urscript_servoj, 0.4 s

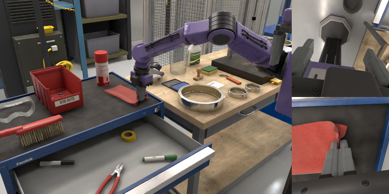R joints 125 11 -56 82 63 -69 -59, 435 -620 145, 1 -7 -100, -14 99 -7, 4. L joints 144 6 74 66 94 133 -170, 425 -15 473, 0 0 -100, 0 -100 0, 94. Torso joints 762. Camera 1040 226 683, -53 -71 -46, -80 60 0
servoj([2.1846, 0.1858, -0.9817, 1.4331, 1.0916, -1.2057, -1.0246]) # right
rq_move(244) # right
servoj([2.5170, 0.1074, 1.2974, 1.1501, 1.6333, 2.3210, -2.9612]) # left
rq_move(0) # left
set_torso([0.762])

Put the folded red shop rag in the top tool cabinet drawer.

servoj([2.2203, 0.1441, -1.0140, 1.4535, 1.1039, -1.2617, -1.0024]) # right
rq_move(255) # right
servoj([2.5160, 0.1024, 1.2961, 1.1444, 1.6328, 2.3224, -2.9632]) # left
